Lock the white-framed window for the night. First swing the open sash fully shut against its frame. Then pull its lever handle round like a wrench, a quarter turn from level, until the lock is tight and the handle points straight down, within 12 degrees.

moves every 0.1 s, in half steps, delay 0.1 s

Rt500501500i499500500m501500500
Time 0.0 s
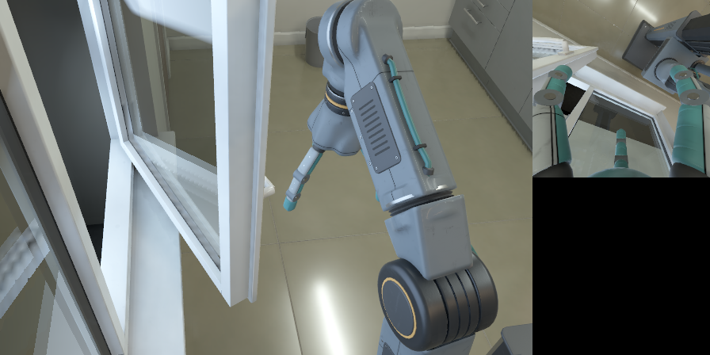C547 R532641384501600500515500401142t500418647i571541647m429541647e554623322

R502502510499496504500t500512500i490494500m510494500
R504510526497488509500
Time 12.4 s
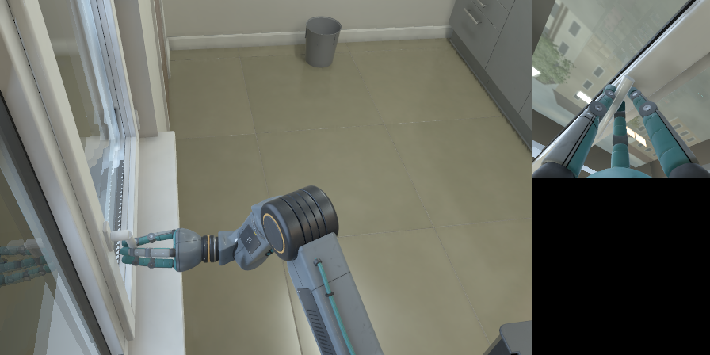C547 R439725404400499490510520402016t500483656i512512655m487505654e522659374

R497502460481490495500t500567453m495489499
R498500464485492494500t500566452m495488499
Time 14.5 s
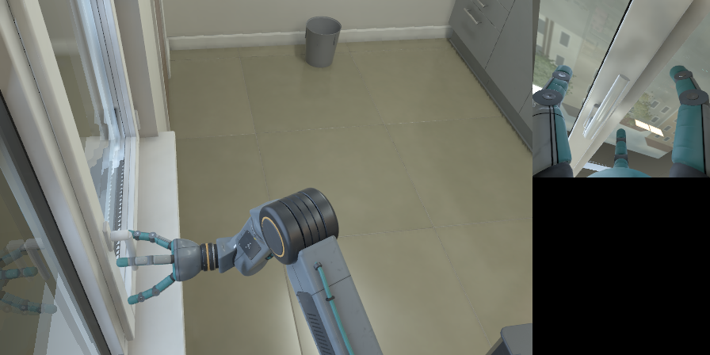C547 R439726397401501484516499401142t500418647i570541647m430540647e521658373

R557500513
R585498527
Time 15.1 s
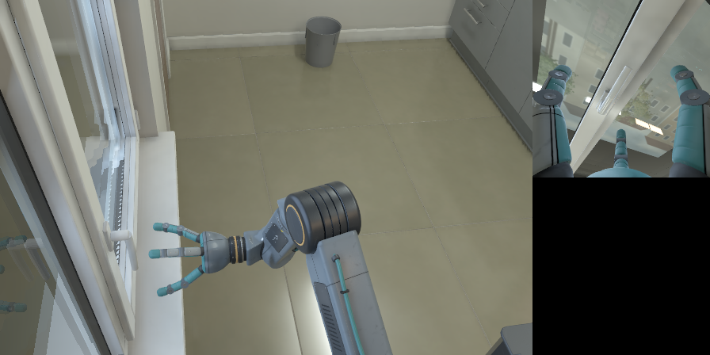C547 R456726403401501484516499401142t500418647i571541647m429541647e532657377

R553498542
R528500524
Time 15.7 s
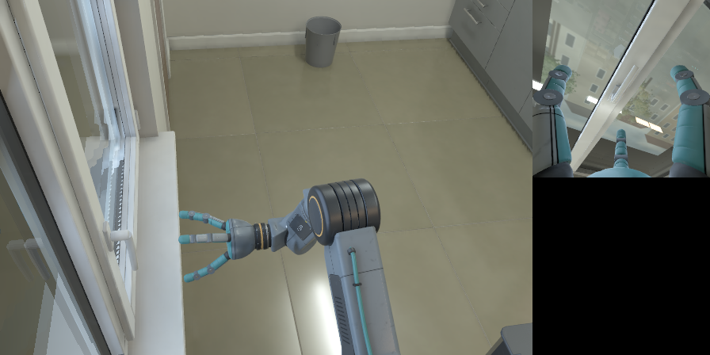C547 R467726411401501484516499401142t500418647i571541647m429541647e540659381

hold
hold
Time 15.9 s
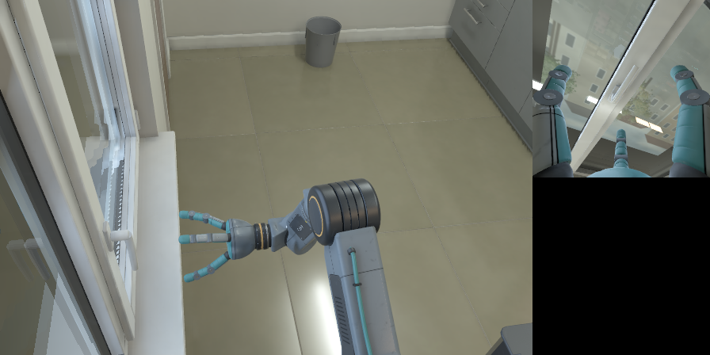C547 R467726411401501484516499401142t500418647i571541647m429541647e540659381

hold
hold
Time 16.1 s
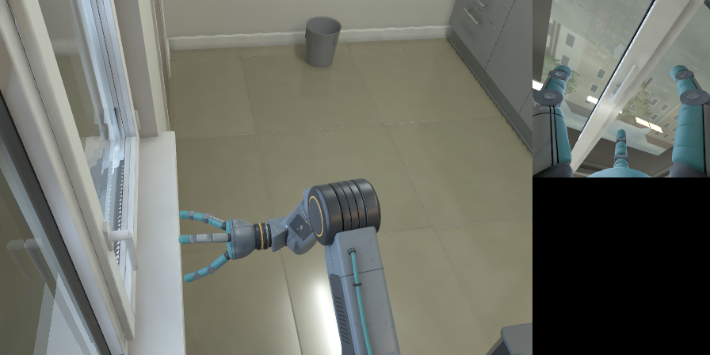C547 R467726411401501484516499401142t500418647i571541647m429541647e540659381

hold
hold
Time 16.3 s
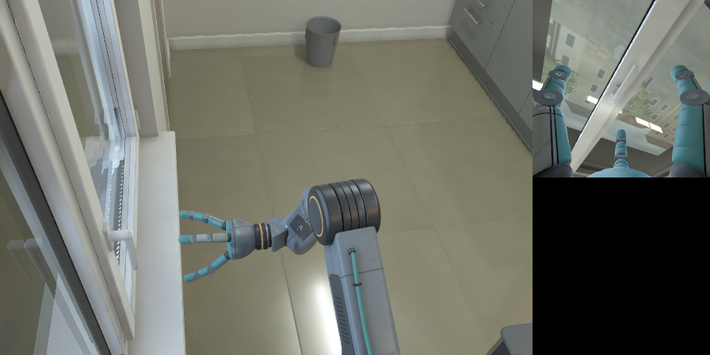C547 R467726411401501484516499401142t500418647i571541647m429541647e540659381

done
